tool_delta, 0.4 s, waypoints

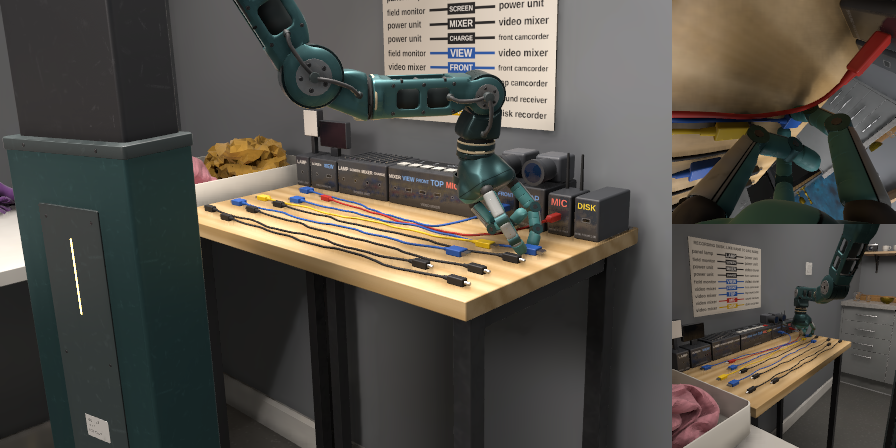R 269 344 1120, 40 82 -41, 57 -57 -59, 29, tips 0 30 106, 16 9 153, -17 10 154. Base. Camera 355, -1 26 97, 100 5 0

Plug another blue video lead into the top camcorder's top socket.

R500499501500500500485t500500500i490494494m513493493 B500500500
